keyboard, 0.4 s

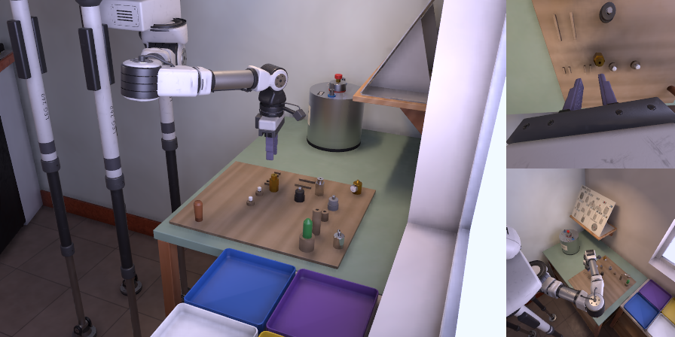R 53 624 1318, 1 100 0, -28 0 -96, 29. Base. Camera 741, 0 46 89, 100 0 0

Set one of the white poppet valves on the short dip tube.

> a30 f40 s44 q2
